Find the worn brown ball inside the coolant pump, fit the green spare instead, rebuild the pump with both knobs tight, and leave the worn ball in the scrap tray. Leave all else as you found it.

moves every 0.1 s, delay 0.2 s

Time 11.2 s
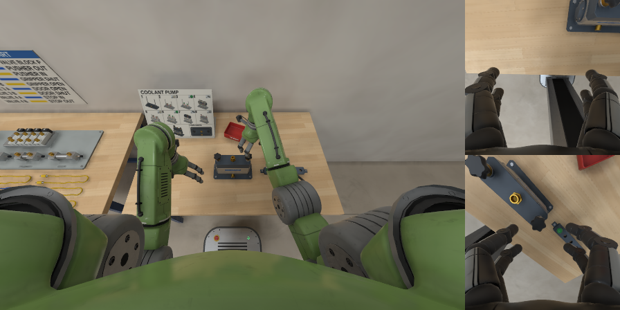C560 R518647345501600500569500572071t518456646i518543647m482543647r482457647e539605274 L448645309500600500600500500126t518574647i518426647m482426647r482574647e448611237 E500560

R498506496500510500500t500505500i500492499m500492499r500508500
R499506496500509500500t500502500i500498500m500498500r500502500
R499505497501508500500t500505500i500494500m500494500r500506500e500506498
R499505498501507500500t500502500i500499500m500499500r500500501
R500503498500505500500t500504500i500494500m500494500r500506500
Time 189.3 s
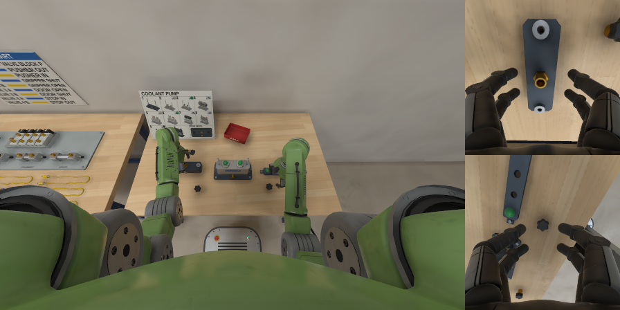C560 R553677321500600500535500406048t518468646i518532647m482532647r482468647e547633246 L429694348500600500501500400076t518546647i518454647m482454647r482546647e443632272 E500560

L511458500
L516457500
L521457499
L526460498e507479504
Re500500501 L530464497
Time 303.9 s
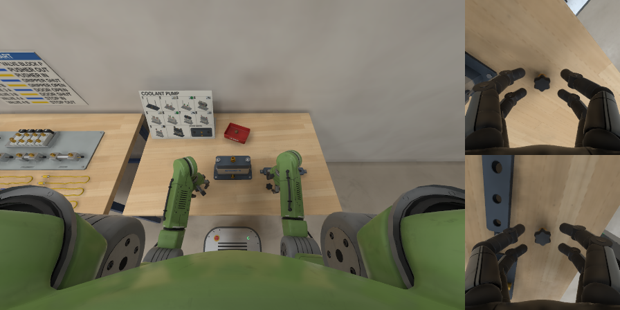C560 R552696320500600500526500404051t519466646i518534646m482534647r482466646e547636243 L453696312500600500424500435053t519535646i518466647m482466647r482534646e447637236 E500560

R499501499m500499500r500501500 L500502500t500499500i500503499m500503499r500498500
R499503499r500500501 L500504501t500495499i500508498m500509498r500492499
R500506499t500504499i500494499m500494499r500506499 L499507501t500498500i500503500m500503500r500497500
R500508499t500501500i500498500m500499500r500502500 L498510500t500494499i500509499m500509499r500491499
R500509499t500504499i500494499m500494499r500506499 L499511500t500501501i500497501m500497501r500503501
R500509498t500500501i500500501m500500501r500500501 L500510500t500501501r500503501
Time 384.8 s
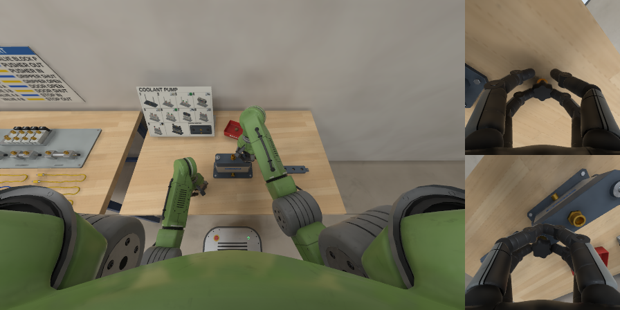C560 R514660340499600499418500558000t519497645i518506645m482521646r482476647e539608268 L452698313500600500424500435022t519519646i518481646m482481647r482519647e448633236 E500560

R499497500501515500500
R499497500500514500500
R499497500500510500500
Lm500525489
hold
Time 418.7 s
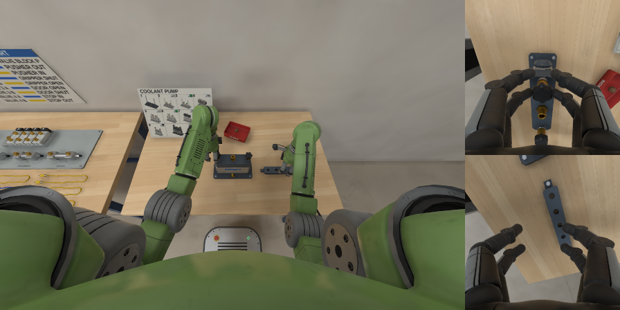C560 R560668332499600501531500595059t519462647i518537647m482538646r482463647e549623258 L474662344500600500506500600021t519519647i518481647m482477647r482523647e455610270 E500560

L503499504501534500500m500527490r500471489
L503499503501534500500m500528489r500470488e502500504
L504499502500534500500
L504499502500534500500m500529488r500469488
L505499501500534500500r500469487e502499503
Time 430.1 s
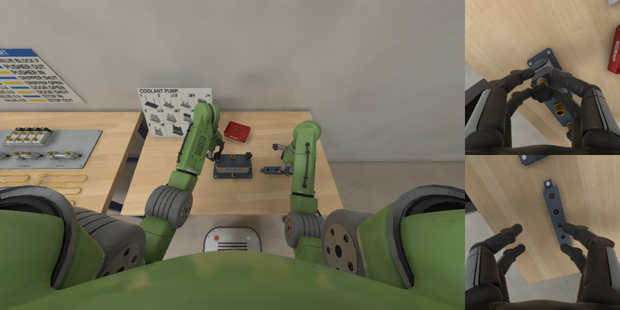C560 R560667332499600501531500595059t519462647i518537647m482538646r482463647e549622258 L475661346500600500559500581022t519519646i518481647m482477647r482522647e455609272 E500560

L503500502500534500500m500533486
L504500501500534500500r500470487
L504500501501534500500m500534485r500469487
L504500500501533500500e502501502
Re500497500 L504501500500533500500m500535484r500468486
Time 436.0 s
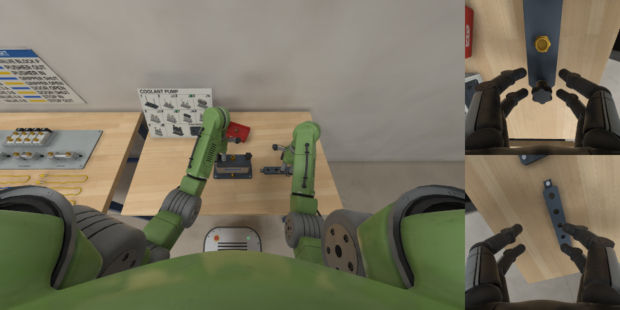C560 R560669332499600501531500595059t519462647i518537647m482538646r482463647e549623258 L484663343500600500505500400048t519532647i518468647m482469646r482532646e458625274 E500560

Lt500494500i500506500m500505500r500495500
Lt500489500i500512500m500511500r500489500
Lt500489500i500512500m500511500r500488500
Lt500496499i500506498m500506499r500494499
Lt500491496i500515494m500517494r500484494
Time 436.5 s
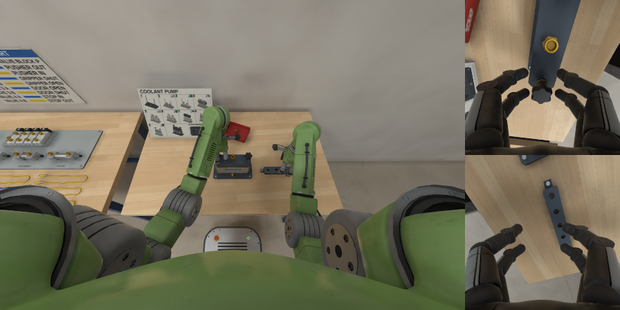C560 R560668332499600501531500595059t519462647i518537647m482538646r482463647e549623258 L483663344500600500518500402037t519526647i518473647m482473646r482527647e459625275 E500560

Lt500483492i500526487m500530487r500471487
Lt500478489i500531483m500537481r500464481
Lt500485492i500521488m500537481r500464481
Lt500493497i500510496m500534484r500467484
Lt500495498i500506498m500531487r500470487
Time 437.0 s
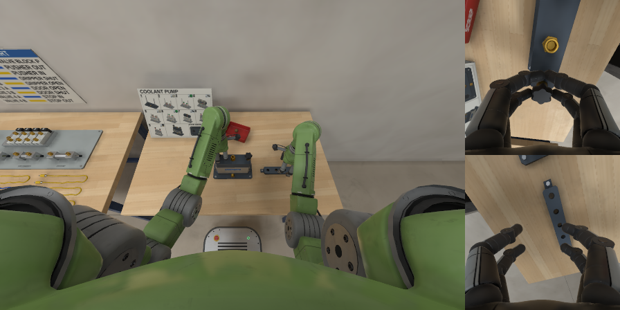C560 R560668332499600501531500595059t519462647i518537647m482538646r482463647e549623258 L483663344500600500518500402000t519508641i518498638m482477646r482522646e459625275 E500560

Lt500496499i500505499m500529488r500472488
Lt500497499i500503499m500527489r500474489
Lt500498499i500502499m500525490r500476490
Lt500499499i500500499m500523491r500478491
Lt499500500i500499500m500522492r500480492
Lt499500500i500499501m500521493r500480493
Lt500499500i500501501m500522492r500479492
L499499498500502500500t501498499i500502499m500523491r500478491
L500499498500506500500i500502499
L500499497500512500500t500499499i500500499m500522492r500480492
L499499496500518500500t499500500i500499501m500521493r500480493
L499499496500523500500m500520493e498492495
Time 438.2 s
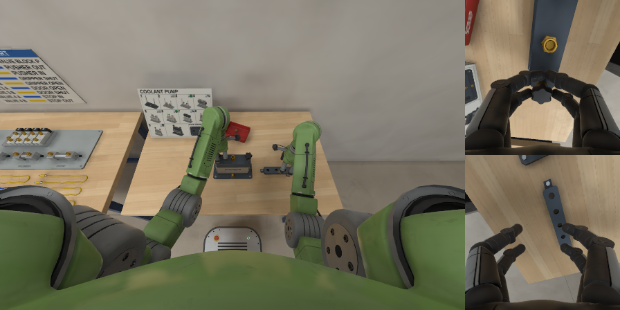C560 R560669332499600501531500595059t519462647i518537647m482538646r482463647e549623257 L483663344500600500514500401000t519510642i518496639m482477646r482522646e458625275 E500560

L498499495500528500500t500499500i500501500m500522492r500479492
L498499494500532500500
L498499494500533500500r500479492
L497498495500534500500t501500500i500500499m500521493r500480493
L497499495500534500500t500501500i500499500m500519493r500481493
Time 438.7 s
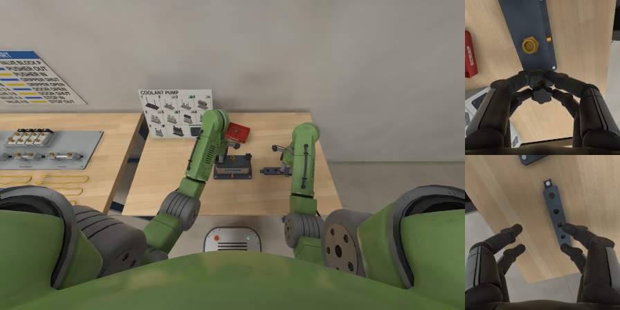C560 R560670332499600501531500595059t519462647i518537647m482538646r482463647e548624258 L483665342500600500469500405000t518510642i518496640m482477646r482523646e457624272 E500560

L496499496500533500500r500482493
L496499496500533500500i500499501
L495499497500534500500t500499499i500501500m500521492r500479492
L495499497501534500500t500498499i500503499m500522492r500478492e498491495
Re500504501 L495499498501534500500r500477491
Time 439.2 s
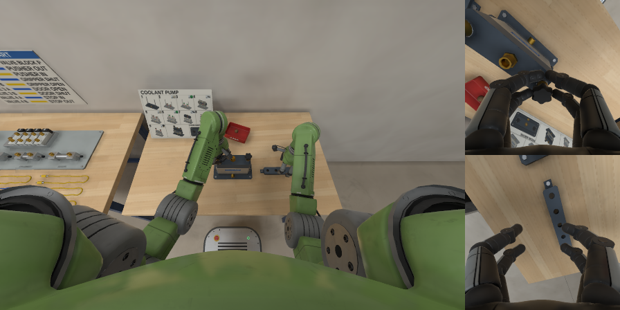C560 R560670332499600501531500595059t519462647i518537647m482538646r482463647e549624258 L482665340500600500419500441000t518511642i518495640m482477646r482523646e456622270 E500560

L494499499500534500500m500522491
L494499499500534500500m500522492
L494500500500534500500i500501499m500521492r500478492
L494499500500534500500r500479492
L494499501501534500500t500499500
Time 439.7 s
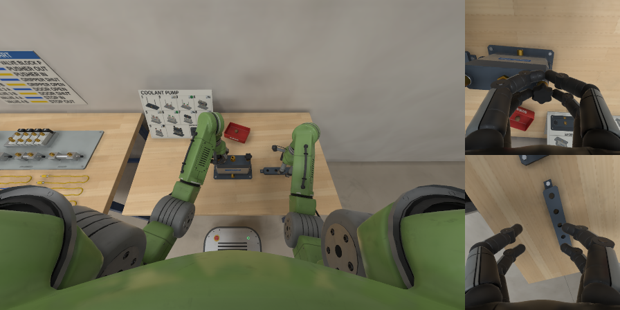C560 R560670333499600501531500595059t519462647i518537647m482538646r482463647e549625258 L479665339500600500400500500000t518510641i518496640m482477646r482523646e455619268 E500560

L495500501501534500500t500500501
L496500502500533500500t500499500i500501500
L496500502500533500500r500478492
L496500503500534500500t500500499r500479493
L497500503500534500500t500501500i500499500m500520493r500480493
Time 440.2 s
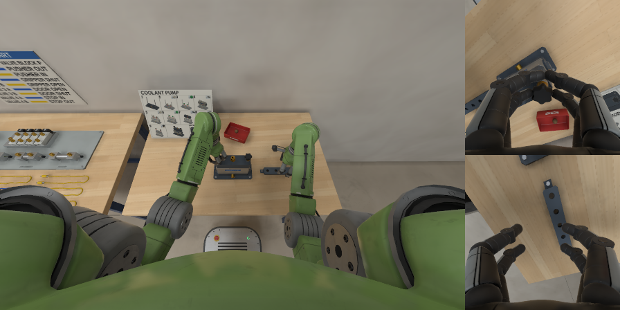C560 R560671333499600501531500595059t519462647i518537647m482538646r482463647e549625258 L476665340500600500419500559000t518510642i518496640m482477646r482523646e454616267 E500560

L498500503500534500500m500519493r500481493e500501504
L498500503501534500500i500501500m500520493r500480493
L499499503501534500500t500498500i500503499m500522492r500478492
L500499503500534500500t500498499m500523491r500477491
L500499504500534501500m500522492e502500506
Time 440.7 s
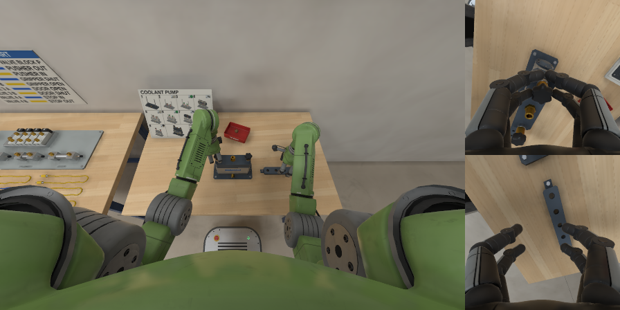C560 R560670332499600500531500595059t519462647i518537647m482538646r482463647e549625258 L474664342500600500469500595000t518511642i518495640m482477646r482523646e454614268 E500560

Re500498500 L501499503500533500500t500499499i500501499m500521492r500479492
L502499503500533500500t500501500i500499500m500520493
L502499503500534500500r500479493e502499505
L503499503500534500500t500499500i500501500r500479492
L503500502500534500500t500497499i500503498m500523491r500476491
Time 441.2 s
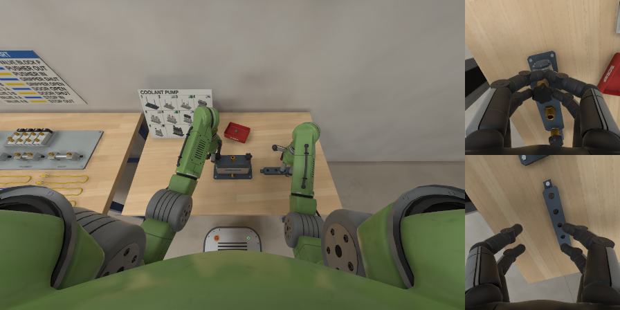C560 R560670332499600501531500595059t519462647i518537647m482538646r482463647e549624258 L474665344500600500530500595000t518510642i518496640m482477646r482523646e455612271 E500560

L504500502500534499500t500496499i500505498m500524490r500475490
L504500501500534499500t500498499i500503499m500523491r500476491e502501503
L504500500500534500500i500502499r500477491
L505500500500534500500t500500499i500501500m500521492r500478492
L505500500500534500500t500501500i500499500m500520493r500479493
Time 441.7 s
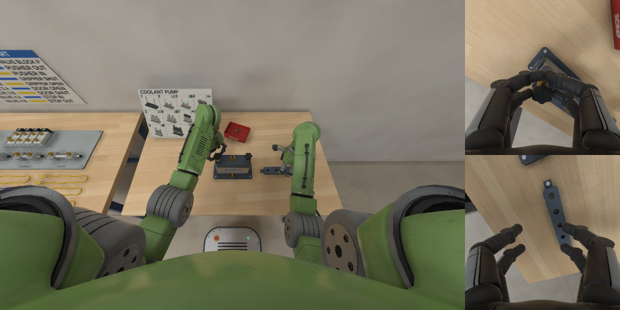C560 R560669332499600501531500595059t519462647i518537647m482538646r482463647e549624258 L476664347500600500581500559000t518509641i518496640m482478646r482523646e456610273 E500560

L505500499500534500500e502502502
Re500497500 L505500498500533500500t500498500i500501499m500522492r500477492
L504500498500531500500t500497499i500504498m500524490r500475490e501501501
L503500497500526499500t500496499
L502499497500520499500t500498499i500503499m500523491
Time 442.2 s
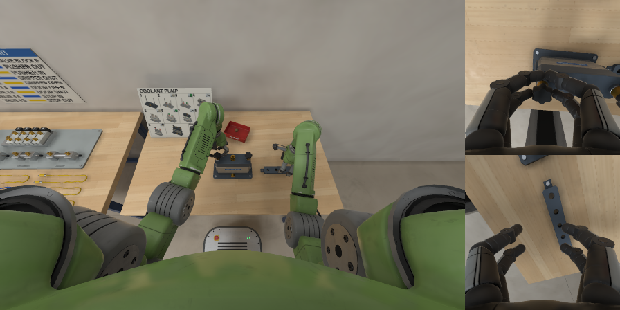C560 R560668332499600501531500595059t519462647i518537647m482538646r482462647e549623258 L478663348500600500600500501000t518510642i518496640m482477646r482523646e457608274 E500560

L501499498500515500500t500499499i500502499m500522491r500477491
L501499498500509500500t500500499i500501500m500521492r500478492
L500499498500504500500t500501500i500500501m500520492r500479492
Lt500499500i500501500m500521492r500478492
Lt500498499i500503498m500523491r500476491
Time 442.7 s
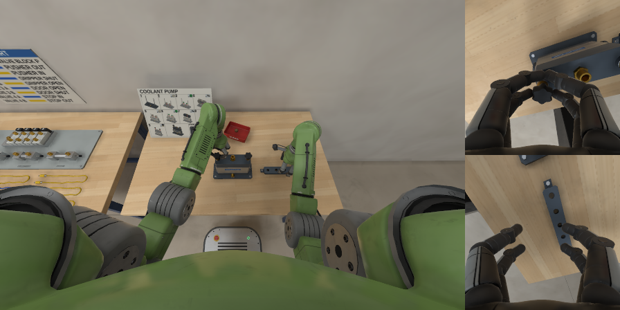C560 R560668332499600501531500595059t519462647i518537647m482538646r482462647e548623258 L480663348500600500594500467000t518510641i518496639m482478646r482523646e457608274 E500560

Lt500497499
Lt500499500i500500499m500521492r500478492
Lt500508503i500489504m500509497r500490497
Lt500519505i500476507m500496500r500504500
Lt500521505i500474507m500491501r500509501
Lt500514502m500490501r500509501
Li500491501m500493501
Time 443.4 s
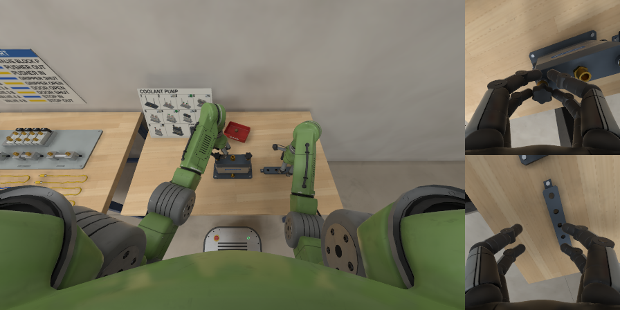C560 R560668332499600501531500595059t519462647i518537647m482538646r482462647e549623258 L480663348500600500594500466015t518518644i518487643m482476646r482524646e457608274 E500560

Lm500497500r500502500
hold
hold
Lm500501500
L499500499500496500500
L498500500500490500500
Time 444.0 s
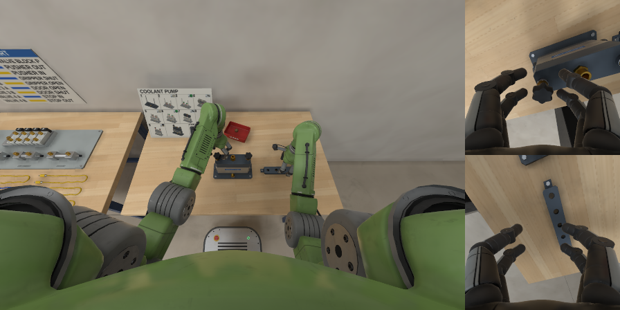C560 R560668332499600501531500595059t519462647i518537647m482538646r482462647e549623258 L480663348500600500594500466048t518532646i518468647m482467647r482532647e457608274 E500560

L497499500500481500500
L495499500500471500500
L493499499500462500500
L492499498500455500500
L492499497500451500500
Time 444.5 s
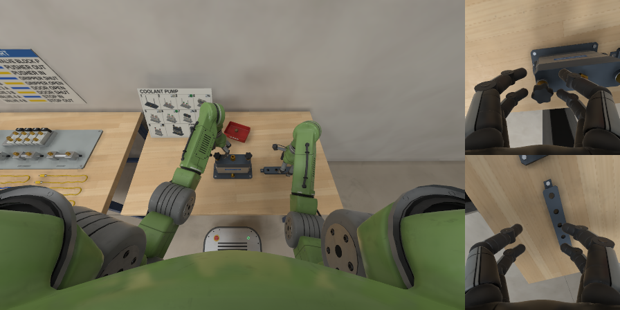C560 R560668332499600501531500595059t519462647i518537647m482538646r482462647e549623258 L479663348500600499600500493048t518532646i518468647m482468647r482532647e457609275 E500560

L493499495500450500500
L494499494500451501500
L495499493500451501500
L496499492500450500500
L498500492500450500500
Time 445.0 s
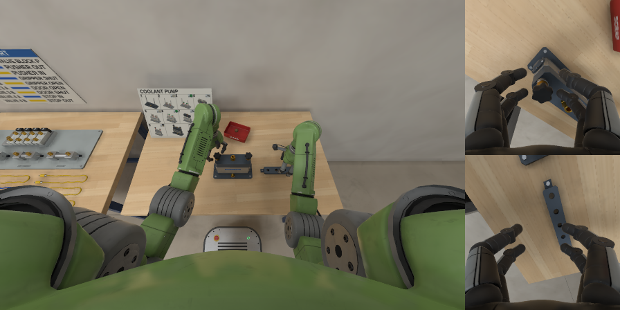C560 R560668332499600501531500595059t519462647i518537647m482538646r482462647e549623258 L475663346500600500569500572048t518532646i518468647m482468647r482532647e456614273 E500560

L499500492500450500500
L500500491500451500500
L501500491500451500500
L503499492499450500500
L504499493499450500500
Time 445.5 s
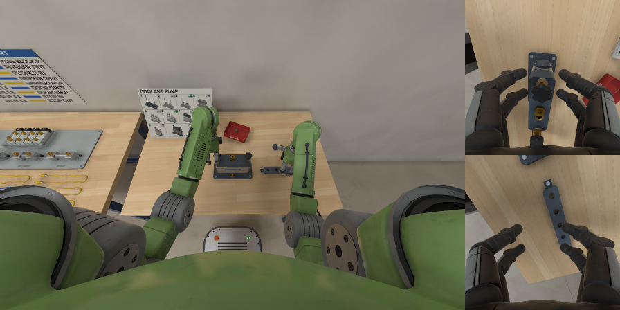C560 R560668332499600501531500595059t519462647i518537647m482538646r482463647e549623258 L474663343500600501484499599048t518532646i518468647m482468647r482532647e455619270 E500560

L505499494500450500500e501502499
L506500495500450500500e501498498
L507499496500450500500
L507500497500451500500e502501501
L508499498500450499500e502498501
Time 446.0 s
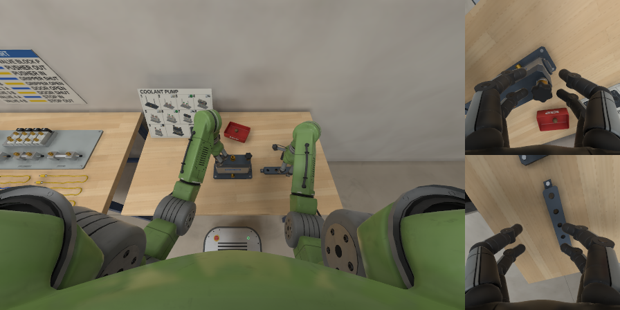C560 R560669333499600501531500595059t519462647i518537647m482538646r482462647e549624258 L477663339500600500411500546048t518532646i518468647m482468647r482532647e455623269 E500560

L508499499500450499500
L507499501500450500500e503500504
L507499502500450500500e503497505
L506498504500450500500
L504499504500450500500e503500506
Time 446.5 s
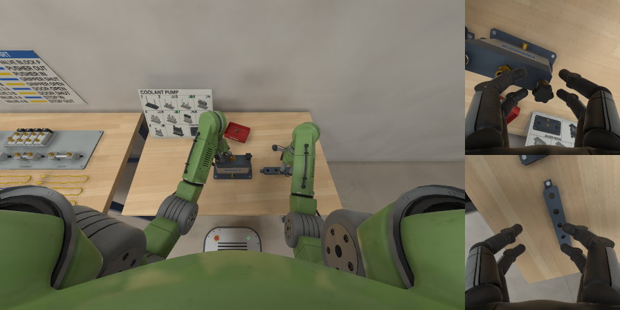C560 R560670332499600501531500595059t519462647i518537647m482538646r482462647e549624258 L481664339500600500410500457048t518532646i518468647m482468647r482532647e456624270 E500560

L502499506501450500500
L501500505501453500500e502500506
Re500504501 L500499505501458499500
L500499504500466499500
L499500502500475500500
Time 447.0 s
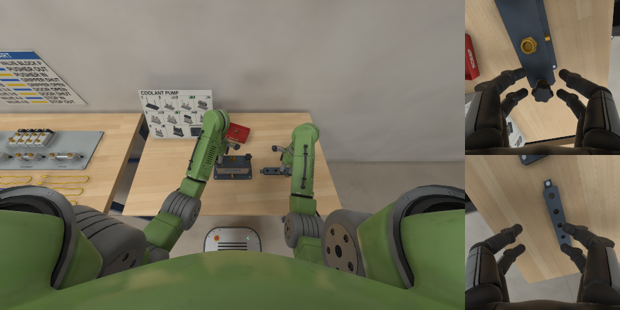C560 R560671332499600501531500595059t519462647i518537647m482538646r482462647e549625257 L483665342499600500478499402048t518532646i518468647m482468647r482532647e458625273 E500560

L500499501500485500500
hold
Lt500495500i500506500m500505500r500494500
L499499499t500489500i500511500m500511500r500489500
Lt500488500i500512500m500512500r500488500
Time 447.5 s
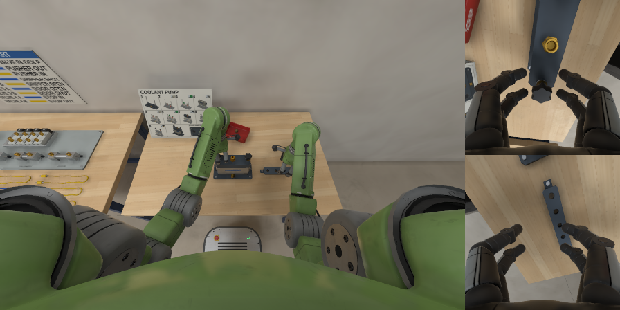C560 R560670332499600501531500595059t519462647i518537647m482538646r482462647e549624258 L483664344500600499518499402048t518532646i518468647m482468647r482532647e459626275 E500560

Lt500496500i500506499m500506499r500494499
Lt500491496i500516494m500517494r500484494
Lt500483492i500527487m500530486r500470486
Lt500479489i500531483m500537481r500464481
Lt500486493i500520489m500537481r500464482
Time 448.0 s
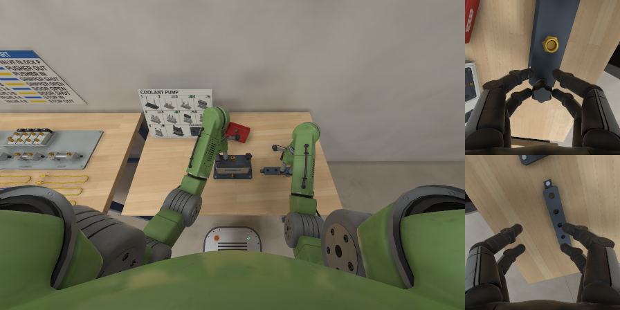C560 R560670332499600501531500595059t519462647i518537647m482538646r482462647e549624258 L483664344500600499518499402022t518520646i518482645m482476647r482523646e458626275 E500560

Lt500493497i500509496m500533485r500468485
Lt500496499i500506498m500530487r500471487
Lt500497499i500504499m500528488r500473489
Lt500498499i500502499m500526490r500475490
Lt500499500i500501500m500524491r500477491
Lt500500499i500499500m500522492r500479492
Lt500501500m500521492r500480492
L500499498500502500500i500498501m500520493r500481493
L500499498500506500500t500499500i500500501m500522492r500479492
L501499497500512500500t500497499i500503499m500525490r500476491
L501498496500518500500i500504498r500476490
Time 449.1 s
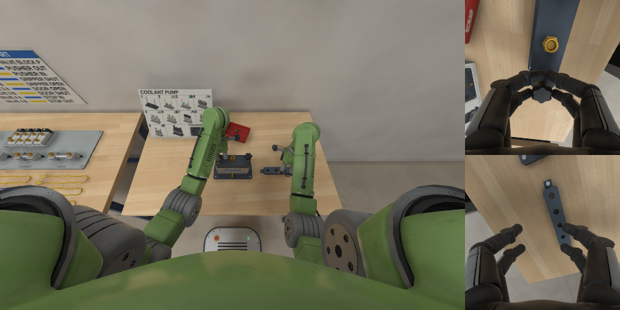C560 R560670332499600501531500595059t519462647i518537647m482538646r482462647e549624258 L483664344500600500516500401000t518511642i518496639m482477646r482523646e458626275 E500560

L500498495500523500500t500498499i500503498m500524491r500477491
L500498494501528500500t500499500i500501500m500523492r500478492
L499498493501532500500t500501500i500499500m500521492r500479492
L498498493500533500500r500480492
L498499494500534501500t500501500i500499500m500520492r500481493
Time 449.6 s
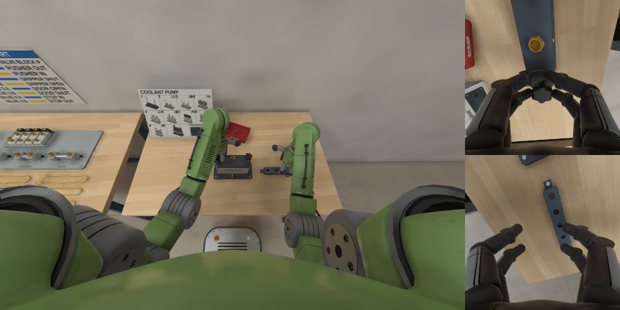C560 R560670332499600501531500595059t519462647i518537647m482538646r482462647e549624257 L484664342500600500481500402000t518510642i518497640m482477646r482523646e458625273 E500560

L498499494500534501500t500499500m500521492r500480493
L497498495500534500500t500497499i500503499m500524491r500477491
L497499495500534500500t500496499i500505498m500525490r500475490
L496499495500534500500t500498499i500504498r500476490
L496499496500534500500t500499499i500502499m500523491r500477491
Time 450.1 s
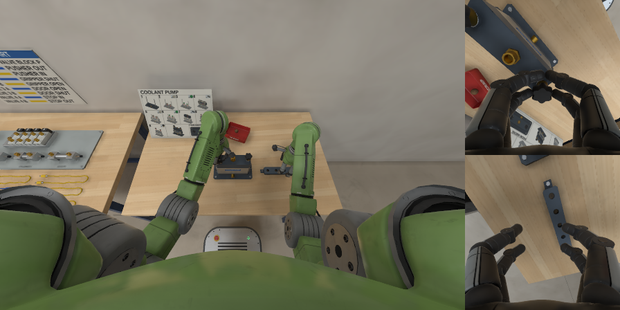C560 R560670332499600501531500595059t519462647i518537647m482538646r482462647e549624258 L482664340500600500427500432000t518510642i518496640m482477646r482523646e457622270 E500560

L496499497500534500500t500501500i500499500m500521492r500479492e498490497
L495499498500534500500r500480492
L495499499500534500500
L495499499500534500500t500499499i500502499m500522491r500477491
L494499500500534500500t500497499i500504498m500524490r500475490
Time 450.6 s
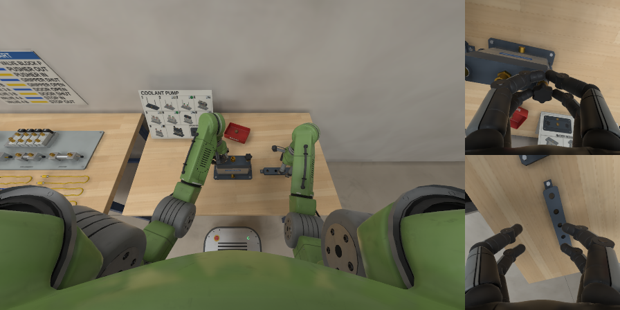C560 R560671332499600500531500595059t519462647i518537647m482538646r482463647e549625258 L480666339500600500401500488000t518511642i518496640m482477646r482523646e456620267 E500560

L494499501501533500500m500525490r500474490
L495499502501533500500t500497499i500505498m500526489r500473489
L495499502500534500500i500504499m500525490r500474490
L495499503500534500500t500498499i500502499m500524490r500476490
L496499504501534500500t500499499i500501499m500523491r500477491
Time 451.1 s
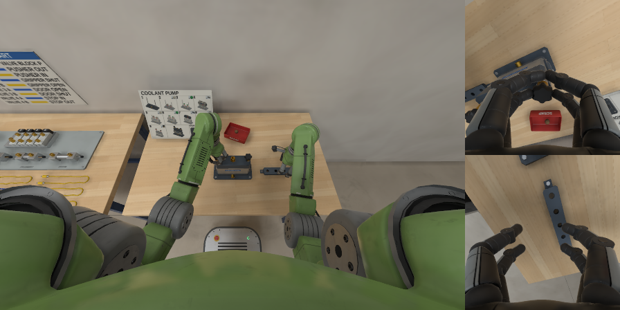C560 R560671332499600501531500595059t519462647i518537647m482538646r482462647e549625258 L477666339500600500412500548000t518510641i518497639m482478646r482523646e454618267 E500560

L497499504501534500500t501500500i500500499m500522492r500478492
L498499504500534500500t500500501i500500501m500521492r500479492
L498499505500534500500t500499500i500502500m500523491r500477492
L499499505501533500500t500498499i500503499m500524491r500476491
L499499505501534500500i500502499m500523491r500477492
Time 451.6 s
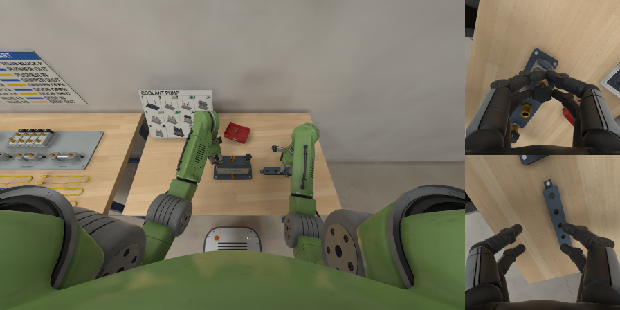C560 R560671333499600501531500595059t519462647i518537647m482538646r482462647e549625258 L475666342500600500458500591000t519511642i518496639m482477646r482523646e454614269 E500560

L500499505500534500500t500500499i500500499m500522492r500479493e501500505
L500499505500534500500t499500500i500499500m500521492r500480493
L501499505501533500500
L502499504501533500500t500498499i500502499m500524491r500477491
L502499504500534500500i500503499r500477491e502500505
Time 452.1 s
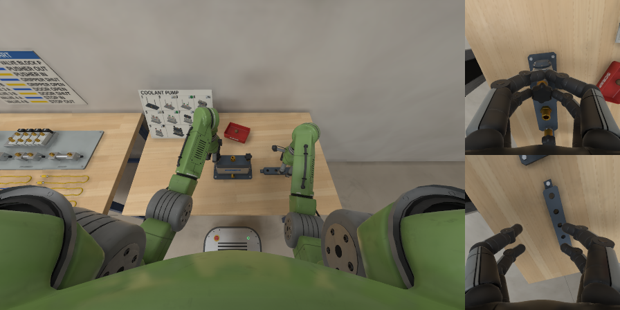C560 R560670333499600501531500595059t519462647i518537647m482538646r482463647e549625258 L474665344500600499519501598000t519511641i518496640m482477646r482523646e455612271 E500560

L503499503500534500500
L503499503500533500500t500499500i500502499
L504499502500533500500
L504499501501534500500m500524491r500478491
L505499501501534499500e502503503
